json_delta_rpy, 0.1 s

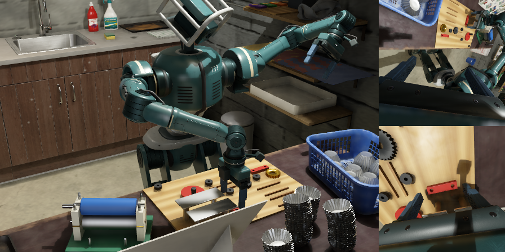R 498 -71 54, 0 0 -100, 100 6 0, 89. L 264 420 346, 10 -61 -79, -2 -79 61, 110. Base. Camera 1522 -715 851, -82 39 -42, 43 90 0

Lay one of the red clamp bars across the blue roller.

{"right": {"position": {"x": 0.2, "y": 0.2, "z": -8.2}}}
